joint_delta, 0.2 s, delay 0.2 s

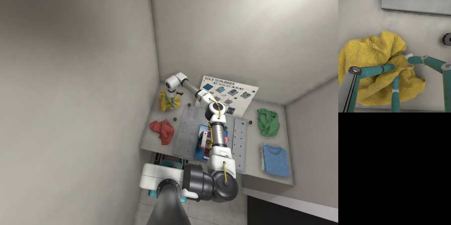R joints 76 5 -89 52 -102 81 80, 609 84 837, 0 0 -100, -86 52 0, 22, tips 0 -7 200, 33 19 200, -5 5 198. Torso joints 399. Base. Camera 50 6 1901, 40 7 -92, 16 -99 0

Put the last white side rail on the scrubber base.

R514504505514506515507486t500505498i500500500m505494498 B500500500
